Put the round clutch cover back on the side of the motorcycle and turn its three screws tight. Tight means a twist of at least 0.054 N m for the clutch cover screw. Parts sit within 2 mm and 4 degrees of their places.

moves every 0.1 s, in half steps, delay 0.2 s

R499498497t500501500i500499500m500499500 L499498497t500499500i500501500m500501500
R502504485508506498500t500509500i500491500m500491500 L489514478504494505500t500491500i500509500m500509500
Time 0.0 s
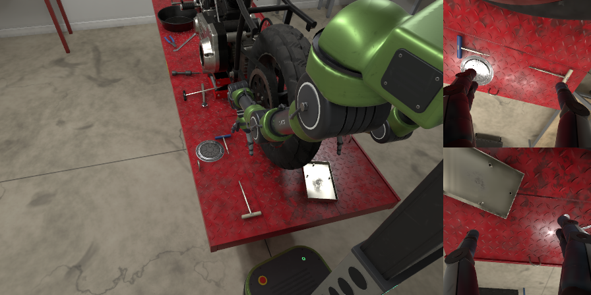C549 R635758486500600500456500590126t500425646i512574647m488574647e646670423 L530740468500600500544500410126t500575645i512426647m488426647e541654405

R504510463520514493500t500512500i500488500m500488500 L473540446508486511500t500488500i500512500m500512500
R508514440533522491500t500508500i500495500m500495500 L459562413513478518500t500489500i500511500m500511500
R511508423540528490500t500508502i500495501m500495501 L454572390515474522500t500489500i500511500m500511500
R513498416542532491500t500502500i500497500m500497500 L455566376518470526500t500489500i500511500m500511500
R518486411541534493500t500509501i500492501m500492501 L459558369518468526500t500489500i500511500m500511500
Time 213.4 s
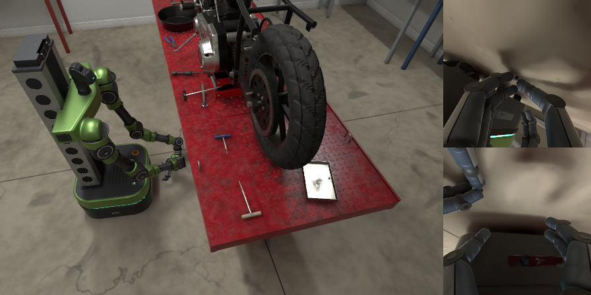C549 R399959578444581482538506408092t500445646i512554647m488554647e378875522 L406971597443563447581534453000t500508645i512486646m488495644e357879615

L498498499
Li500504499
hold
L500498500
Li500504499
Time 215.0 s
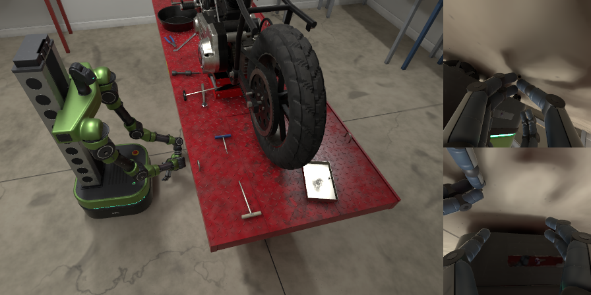C549 R399959578444581482538506408092t500445646i512554647m488554647e378875522 L406971597443563447581534453000t500508645i512492645m488495644e357879615

L500494500i500503499
hold
Li500502499
hold
hold
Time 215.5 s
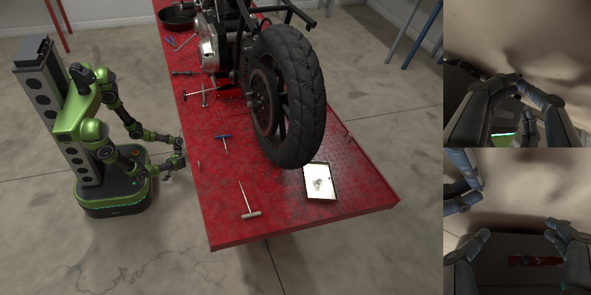C549 R399959578444581482538506408092t500445646i512554647m488554647e378875522 L406970597443563447581534453000t500507645i512494644m488495644e356879615

hold
hold
hold
R500496500 L500494500
R500484500e503482502 L500484500e504482500
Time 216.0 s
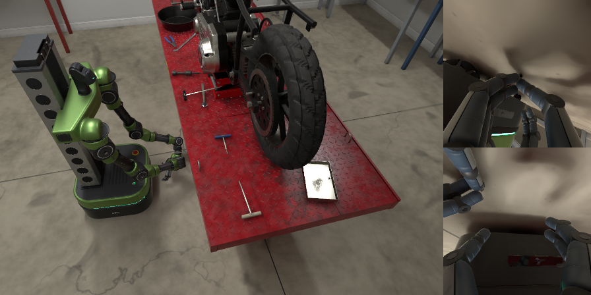C549 R399959578444581482538506408092t500445646i512554647m488554647e378875522 L406970597443563447581534453000t500507645i512495643m488495644e356879615

R500466500e503464502 L498466499e504464500
R500446500e502448501 L500446500e502448501
R500430500e497442498 L500430500e497442498
R500426500e497440496 L500426500e494440499
R500430500e498438499 L498428499e497438498
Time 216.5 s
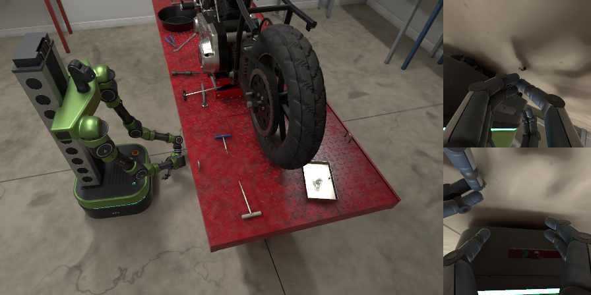C549 R399954578444581482538506408092t500445646i512554647m488554647e378871522 L406965597443563447581534453000t500507645i512495643m488495644e356875615

R498434499e502436501 L498434499e500438500
R498436499e502436501 L500436500e502436501
R500442500e505436503 L500442500e508436502
R500454500e508440507 L500454500e514440503
L500472500
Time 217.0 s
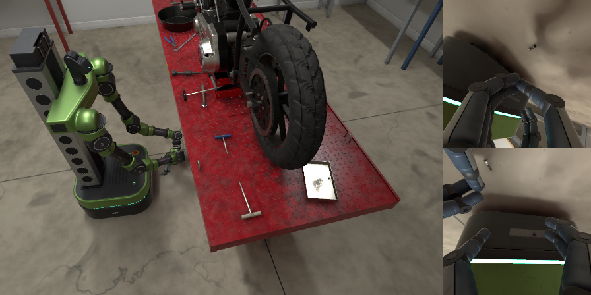C549 R399940578444581482538506408092t500445646i512554647m488554647e377857522 L406951597443563447581534453000t500507645i512495643m488495644e355861614

hold
hold
hold
R506518490510494494500 L496508500503510490500
R510542478519488486500 L491518500505520480500
